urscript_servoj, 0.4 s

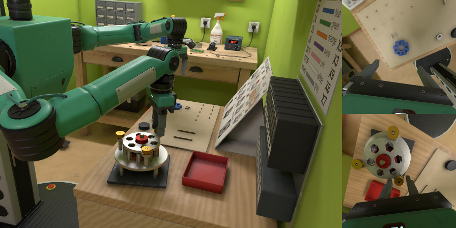R joints 82 34 -72 99 -94 105 31, 590 -145 118, -2 -1 -100, -54 84 0, 39. L joints 90 60 -76 110 95 -103 11, 534 321 158, 0 0 -100, -64 -77 0, 110. Torso joints 519. Camera 766 -878 503, -17 90 -41, 98 21 6
servoj([1.4368, 0.5912, -1.2607, 1.7255, -1.6396, 1.8293, 0.5341]) # right
rq_move(165) # right
servoj([1.5719, 1.0464, -1.3298, 1.9217, 1.6564, -1.7982, 0.1891]) # left
rq_move(0) # left
set_torso([0.519])

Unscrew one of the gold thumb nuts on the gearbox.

servoj([1.4363, 0.5907, -1.2606, 1.7259, -1.6428, 1.8283, 0.5773]) # right
